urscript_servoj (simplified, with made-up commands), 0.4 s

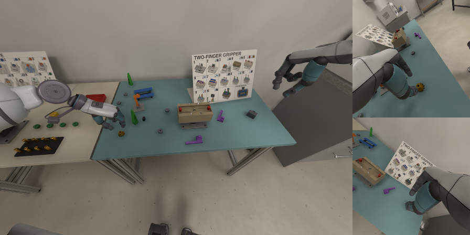R joints 125 77 -85 125 85 -67 25, 614 -297 300, 0 0 -100, 90 43 0, 10, tips 21 37 153, 23 80 155, 8 54 93. L joints 106 94 -97 125 112 -46 -50, 481 371 77, 2 -5 -100, -40 91 -5, 21, tips 21 -29 153, 22 -87 155, 9 -54 93. Torso joints 457. Base. Head 11 51. Camera 203 14 559, 62 12 -77, 18 -98 0
right: servoj([2.1848, 1.3431, -1.4861, 2.1818, 1.4771, -1.1612, 0.4440])
right: rq_move(234)
right: set_thumb([0.021, 0.037, 0.153])
right: set_index([0.023, 0.080, 0.155])
right: set_middle([0.008, 0.054, 0.093])
left: servoj([1.8477, 1.6401, -1.6931, 2.1765, 1.9514, -0.7987, -0.8786])
left: rq_move(210)
left: set_thumb([0.021, -0.029, 0.153])
left: set_index([0.022, -0.087, 0.155])
left: set_middle([0.009, -0.054, 0.093])
set_torso([0.457])
set_base([0.000, 0.000, 0.0000])
set_head([0.1852, 0.8848])

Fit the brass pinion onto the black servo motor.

right: servoj([2.1850, 1.3442, -1.4857, 2.1830, 1.4773, -1.1612, 0.4441])
right: rq_move(233)
right: set_thumb([0.021, 0.036, 0.153])
right: set_index([0.023, 0.079, 0.155])
left: servoj([1.7906, 1.6120, -1.7264, 2.1497, 1.9411, -0.7292, -0.9300])
set_base([0.000, 0.000, -0.0001])
